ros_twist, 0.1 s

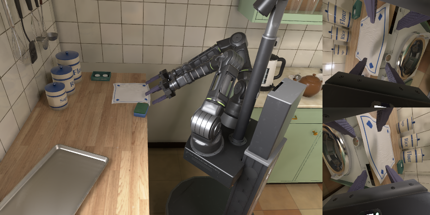R 618 -51 5, 60 60 -53, 38 37 85, 65. L 528 42 4, 59 57 -57, -41 -40 -82, 65. Camera -315 967 824, 52 -63 -58, -75 -66 5

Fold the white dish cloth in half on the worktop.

right_twist: {linear: {x: 0.055, y: 0.054, z: -0.002}, angular: {x: -0.04, y: -0.01, z: 0.03}}
right_gripper: {position: 0.052}
left_twist: {linear: {x: 0.059, y: 0.054, z: -0.005}, angular: {x: 0.01, y: 0.02, z: 0.03}}
left_gripper: {position: 0.052}
